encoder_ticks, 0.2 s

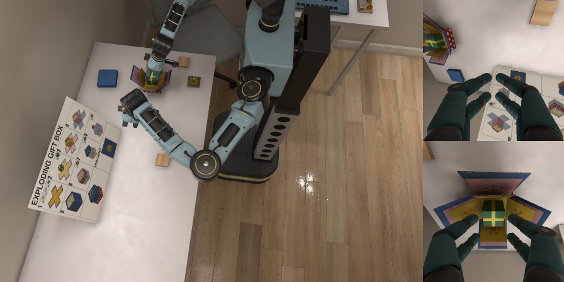R joints 78 19 -96 94 58 -76 -11, 505 -9 907, 34 1 -94, -4 100 0, 48, tips 19 -32 131, 19 32 131, -19 32 131, -19 -32 131. L joints 73 68 -69 109 83 -76 -44, 514 269 1022, 30 -19 -94, -7 97 -22, 6, tips 19 11 131, 19 -11 131, -19 -12 131, -19 11 131. Torso joints 738. Base. Camera 165 760 2118, 3 -37 -93, -99 -13 2
2940,2262,951,3121,2710,1182,1917,48,19,-32,131,19,32,131,-19,32,131,-19,-32,131,2875,2822,1260,3290,2987,1186,1544,6,19,11,131,19,-11,131,-19,-12,131,-19,11,131,738,0,0,2048

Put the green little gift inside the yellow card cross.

2938,2240,982,3040,2808,1163,1832,48,19,-32,131,19,32,131,-19,32,131,-19,-32,131,2875,2823,1260,3290,2987,1186,1544,6,19,11,131,19,-11,131,-19,-11,131,-19,11,131,738,0,0,2048
